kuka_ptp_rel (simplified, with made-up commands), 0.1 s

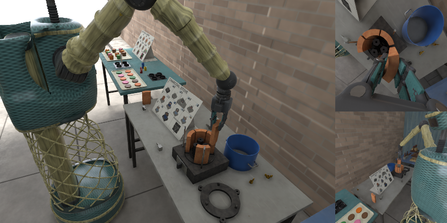R joints 152 40 -17 100 -36 -44 -39, 630 -639 307, 0 0 -100, 50 -87 0, 27. Torso joints 705. Base. Camera 14 -1231 892, 41 73 -54, 88 -47 3

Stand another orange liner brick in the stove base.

PTP_REL {A1 -0.25, A2 0.05, A3 0.05, A4 -0.01, A5 -0.03, A6 0.21, A7 0.03}
GRIP(14.3)
